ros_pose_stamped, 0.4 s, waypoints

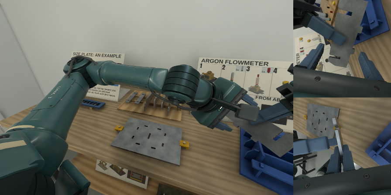R 453 -53 174, -7 59 -80, 63 -59 -50, 6. L 449 -16 176, 61 -61 -50, -35 35 -87, 77. Base. Head 34 28. Camera 105 50 367, 73 49 -48, 56 -83 0
right_pose: {position: {x: 0.4530, y: -0.0535, z: 0.1736}, orientation: {x: -0.890, y: -0.330, z: -0.075, w: 0.306}}
right_gripper: {position: 0.0059}
left_pose: {position: {x: 0.4486, y: -0.0155, z: 0.1763}, orientation: {x: -0.332, y: 0.799, z: -0.463, w: 0.191}}
left_gripper: {position: 0.0768}
base: {forward: 0.0000, left: 0.0000, turn_left: 0.000}
head: {pan: 0.589, tilt: 0.497}

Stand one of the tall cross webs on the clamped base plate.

right_pose: {position: {x: 0.4530, y: -0.0533, z: 0.1745}, orientation: {x: -0.889, y: -0.330, z: -0.075, w: 0.307}}
right_gripper: {position: 0.0000}
left_pose: {position: {x: 0.4237, y: 0.0582, z: 0.2112}, orientation: {x: -0.469, y: 0.729, z: -0.463, w: 0.184}}
base: {forward: -0.0001, left: 0.0000, turn_left: 0.000}
